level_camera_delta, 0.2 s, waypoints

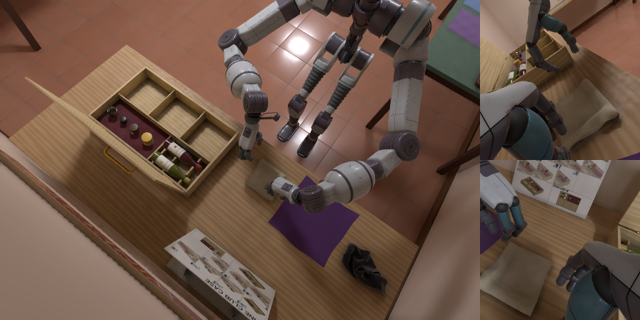R 167 1278 610, 31 95 2, -55 20 -81, 60, tips 21 18 153, 30 98 155, 5 98 155. L 275 1301 412, -1 100 0, 80 1 -60, 20, tips 21 -38 153, 30 -78 155, 6 -78 155. Base. Camera 2197, 7 91 40, 100 -8 0

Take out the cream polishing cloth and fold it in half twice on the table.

R500498508500500500501t500501501i500499500m500500500 L498493503500493500502t500500500i500500500m500500500 B500500500
